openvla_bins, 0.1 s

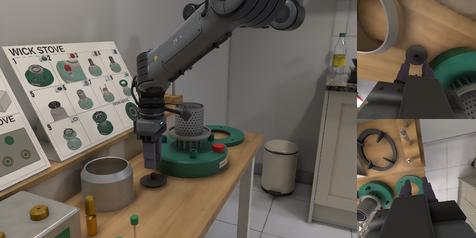R 34 -215 1266, -12 94 33, 44 -24 87, 32. L -68 111 824, 0 96 28, 27 -27 93, 35. Base. Camera 400, 0 -96 -27

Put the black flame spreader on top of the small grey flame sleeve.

128 128 128 128 128 128 86 128 133 130 128 128 128 94 128 128 128
